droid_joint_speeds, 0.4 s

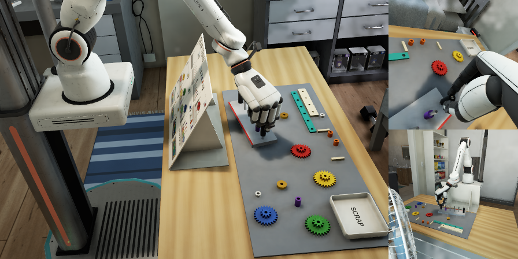R joints 1 30 118 -88 34 113, 624 -102 82, 1 -1 -100, 62 -79 1, 3, tips 21 47 177, 23 80 179, 9 63 90, -14 61 81, -31 59 73. Torso joints 586. Base. Camera 427 -1044 842, -2 78 -63, 100 -3 -7

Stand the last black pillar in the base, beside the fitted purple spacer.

[0.00, 0.05, -0.01, -0.08, -0.01, 0.10, 1.00, 0.000, 0.000, 0.000, 0.000, 0.000, 0.000, 0.000, 0.000, 0.000, 0.000, 0.000, 0.000, 0.000, 0.000, 0.000, 0.000, 0.000, 0.000, 0.000]
